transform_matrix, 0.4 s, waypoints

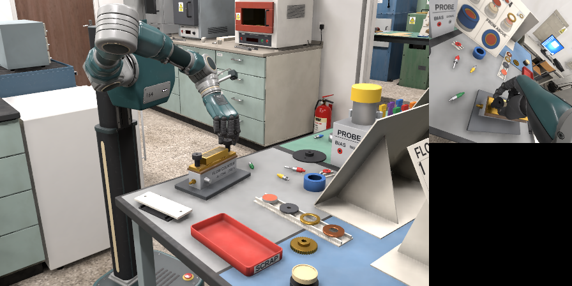R 450 -66 113, 0 0 -100, 93 -37 0, 2, tips 2 35 125, 28 60 126, 6 44 70, -10 41 63, -21 40 56. Base. Camera 1084 -1032 524, -54 77 -34, 82 57 -2
matrix: 0.367 0.930 0.002 0.450 0.930 -0.367 0.000 -0.066 0.001 0.002 -1.000 0.113; gripper: 0.002; thumb: 0.002 0.035 0.125; index: 0.028 0.060 0.126; middle: 0.006 0.044 0.070; ring: -0.010 0.041 0.063; little: -0.021 0.040 0.056
base: 0.000 0.000 0.000

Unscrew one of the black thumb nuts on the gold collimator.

matrix: 0.366 0.930 0.001 0.450 0.930 -0.366 0.000 -0.067 0.000 0.001 -1.000 0.112; gripper: 0.009; thumb: 0.002 0.029 0.124; index: 0.028 0.066 0.126; ring: -0.010 0.041 0.061
base: 0.000 0.000 -0.001
